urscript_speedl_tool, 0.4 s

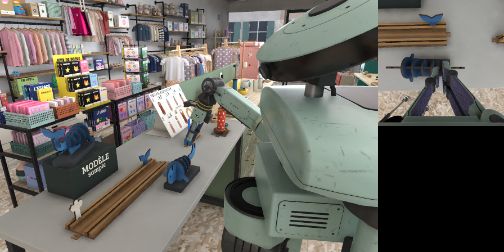R 5 403 1024, -36 92 17, 42 0 91, 5. Base. Camera 586, 0 33 94, 100 1 0

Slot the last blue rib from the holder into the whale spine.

speedl(in_tool([-0.022, -0.001, 0.054, 0.00, 0.00, 0.00]), a=5)
rq_move(255)
set_base([0.000, 0.000, 0.000])
